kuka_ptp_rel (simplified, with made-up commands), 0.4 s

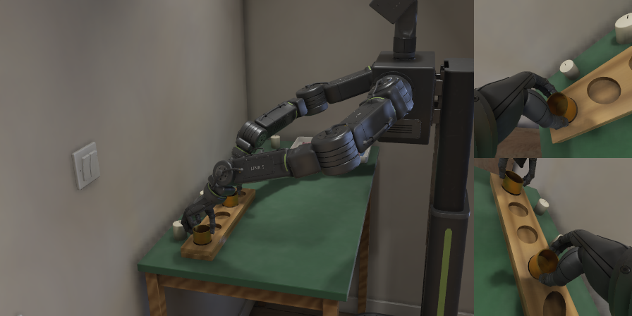R joints 72 -13 -92 54 54 -49 40, 547 222 66, -3 4 -100, 78 62 0, 42, tips 12 9 104, 20 65 105, 5 63 105, -9 36 47, -19 35 42. L joints 61 75 -79 88 63 -39 34, 544 465 65, 0 -1 -100, -99 -15 0, 43, tips 13 -6 105, 20 -62 105, 5 -62 105, -9 -35 47, -18 -35 43. Torso joints 785. Base. Camera -8 1644 749, 32 -88 -35, -94 -33 -5

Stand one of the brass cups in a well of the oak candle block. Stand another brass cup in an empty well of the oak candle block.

R: PTP_REL {A1 -0.53, A2 -0.43, A3 -0.14, A4 -0.95, A5 -0.19, A6 0.56, A7 -0.30}
R: GRIP(27.0)
L: PTP_REL {A1 -0.59, A2 -0.43, A3 -0.18, A4 -0.42, A5 -0.62, A6 0.68, A7 0.53}
L: GRIP(28.8)
